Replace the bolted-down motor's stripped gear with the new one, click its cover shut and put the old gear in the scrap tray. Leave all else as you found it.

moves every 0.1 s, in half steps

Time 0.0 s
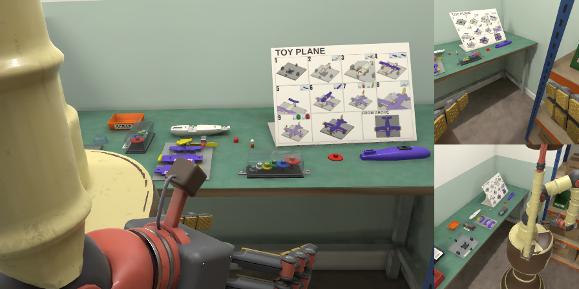C525 R509576350554545571580498440132e463441316

R499498503
R500498504498496501500
R501498506495492503500
R503498512488482507500
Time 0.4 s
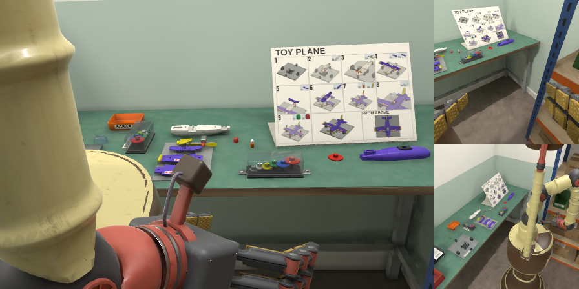C525 R509576351551548572582498443132e464441317

R504500518481472512500
R509502525473460514500
R510504531467450515500
R512502535462442511500
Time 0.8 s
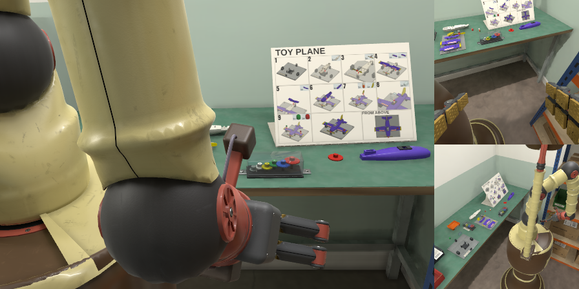C525 R511577356523566572596499471132e470434329

R513502537462438507500
R511502538463436504500
R510502536462436500500
R511502538466436495500
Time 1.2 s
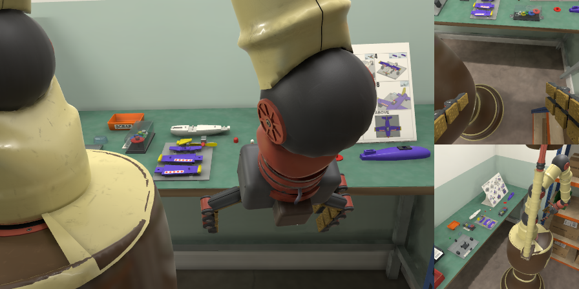C525 R514578363491584554599499517132e476428346

R512504539469436491496
R512504539472434489500
R512502542474434485500
R511502545479434485506
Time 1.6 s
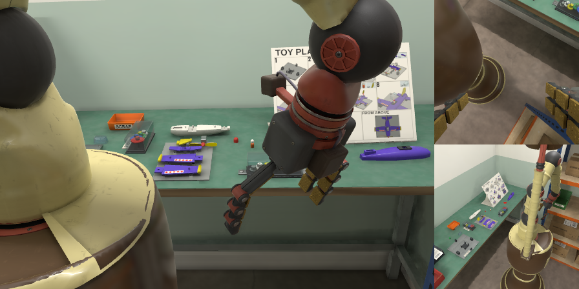C525 R517579372478593529580500561130e478426360

R511504545482432483490
R514504545487430482496
R515504547491430485490
R513504548493430485500
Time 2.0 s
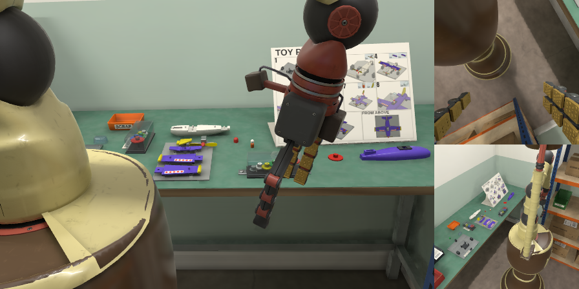C525 R521581381479598508540500592123e478425371

R513506551496430486486
R514506553500428488500
R512506554502428492481
R513508555501428494500
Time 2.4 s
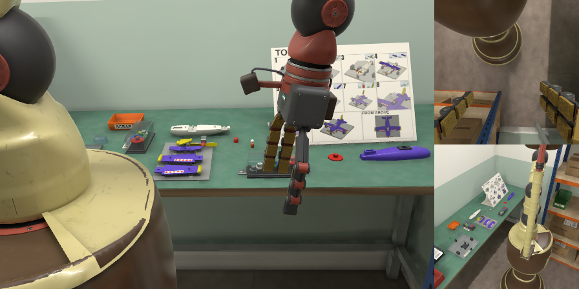C525 R524582393485599498489501599113e478426380

R511508556502428496481
R511508559503428501500
R509508560501428502491
R510508562499428503500
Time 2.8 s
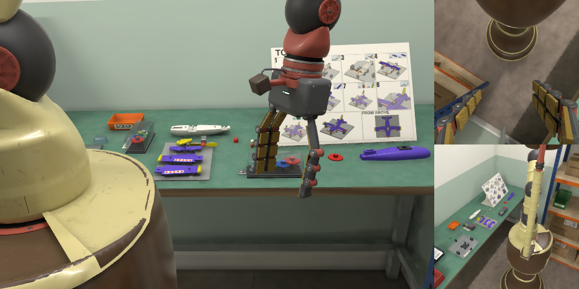C525 R526585406488599490440501580092e481429389

R508510563498428504491
R508510566494430506500
R505510565493430507493
R504510568491428505500
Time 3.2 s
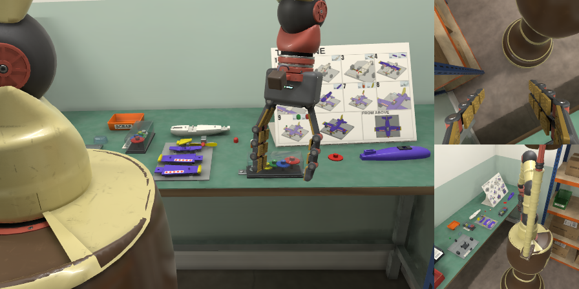C525 R528587420491597479408500540081e484433401

R504512568489428505493
R502512569485430502500
R502512572484430501500
R498510574482430497500
